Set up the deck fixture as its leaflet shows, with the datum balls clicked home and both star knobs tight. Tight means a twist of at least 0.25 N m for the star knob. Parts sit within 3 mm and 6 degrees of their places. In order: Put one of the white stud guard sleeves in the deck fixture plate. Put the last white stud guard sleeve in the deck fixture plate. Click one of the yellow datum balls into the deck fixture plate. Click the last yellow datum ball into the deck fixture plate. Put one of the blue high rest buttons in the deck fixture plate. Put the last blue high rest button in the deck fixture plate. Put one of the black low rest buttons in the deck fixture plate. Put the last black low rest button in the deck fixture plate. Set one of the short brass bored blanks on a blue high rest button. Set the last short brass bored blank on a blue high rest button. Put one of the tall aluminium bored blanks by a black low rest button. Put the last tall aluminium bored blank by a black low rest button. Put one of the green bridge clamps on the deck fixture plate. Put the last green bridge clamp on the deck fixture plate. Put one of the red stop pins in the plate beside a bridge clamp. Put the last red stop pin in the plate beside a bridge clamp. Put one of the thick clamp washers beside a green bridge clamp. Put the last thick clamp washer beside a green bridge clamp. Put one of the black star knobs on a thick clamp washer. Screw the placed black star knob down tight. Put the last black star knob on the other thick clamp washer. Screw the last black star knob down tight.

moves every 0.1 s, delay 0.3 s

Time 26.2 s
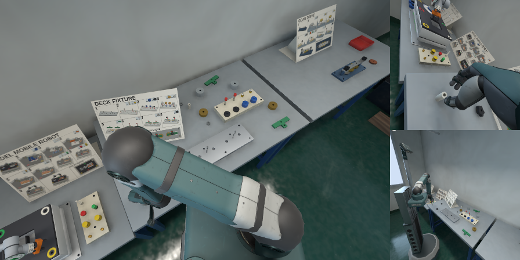C559 R437719290496600501406496533030t515525625i524569626m506569625e468580284 E502558

R501519498t500506500i500494500m500495500
R501515499500500500500
R500510500t500506500i500494500m500495500
R500506500t500505500i500494500m500495500
Rt500505500i500494500m500495500
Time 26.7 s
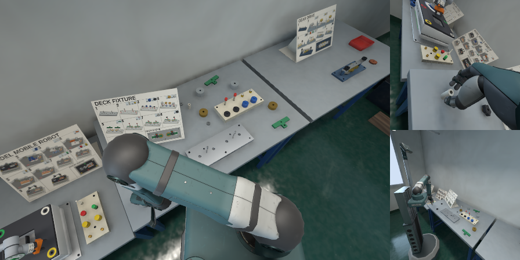C559 R437727289496600501405496532025t515527625i524566626m506567625e465587284 E502558

Rt500505500i500494500m500495500
Rt500503500i499493500m500495500
Rt500504499i499497499m500498499
Rt501512496i498495497m500496497
Rt501520493i498493496m500493496
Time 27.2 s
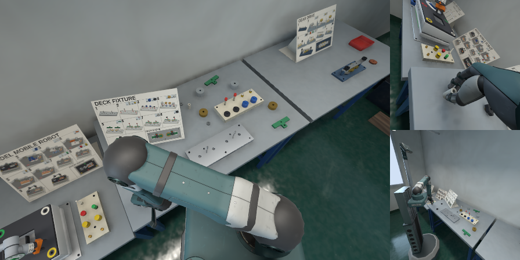C559 R437729289496600501405496532011t516533625i525558626m506560626e464590284 E502558

Rt502521492i498491496m500491496
R501498501
R504491503500501500500m499490496
R508484507500502500500
R518479517500506500500t501518493
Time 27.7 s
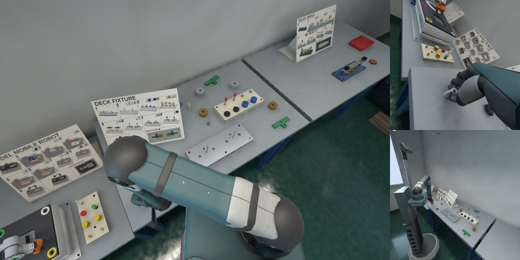C559 R437729289496600501405496532008t516536624i524557625m507560625e464590284 E502558

R528479526500509500500
R529481532500511500500
R525483536500512500500
R521484541500513499500
R520484545500513499500t500517494m500489495
